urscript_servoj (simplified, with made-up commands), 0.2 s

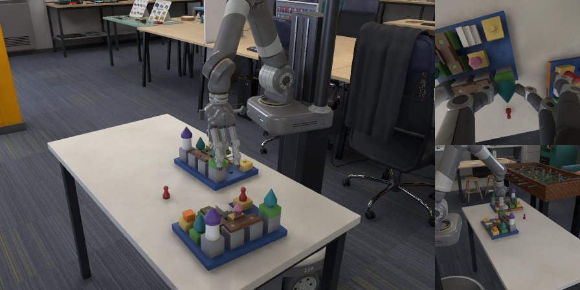R joints -10 20 34 113 -29 56 -55, 443 313 124, 3 5 -100, -1 100 5, 27, tips 0 -27 175, 30 94 176, 0 23 178, -30 94 176. Torso joints 630. Base. Camera 854 1399 684, -32 -85 -42, -94 35 0
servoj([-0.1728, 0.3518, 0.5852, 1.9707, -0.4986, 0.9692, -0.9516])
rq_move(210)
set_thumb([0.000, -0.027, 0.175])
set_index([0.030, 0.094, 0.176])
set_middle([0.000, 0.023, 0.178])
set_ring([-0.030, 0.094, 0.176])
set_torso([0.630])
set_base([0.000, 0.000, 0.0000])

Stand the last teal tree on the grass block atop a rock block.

servoj([-0.1626, 0.3551, 0.5962, 1.9695, -0.5017, 0.9712, -1.0031])
rq_move(235)
set_thumb([0.000, -0.018, 0.173])
set_middle([0.000, 0.010, 0.173])
set_base([0.000, 0.000, -0.0001])
